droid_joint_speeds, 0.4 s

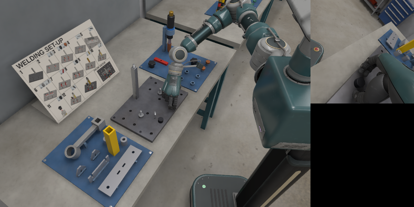R joints 92 87 -122 117 114 -43 -70, 348 -262 27, 0 0 -100, 19 98 0, 41, tips 15 19 124, 23 75 125, 6 75 125, -10 40 63, -21 39 57. Torso joints 685. Base. Camera 399 471 860, 3 -65 -76, -100 -6 1

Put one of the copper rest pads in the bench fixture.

[0.11, 0.36, 0.19, 0.14, -0.04, -0.29, 0.15, 0.57, 0.000, 0.000, 0.000, 0.000, 0.000, 0.000, 0.000, 0.000, 0.000, -0.001, 0.000, 0.003, 0.000, 0.000, 0.000, 0.000, 0.000, 0.000, 0.000]
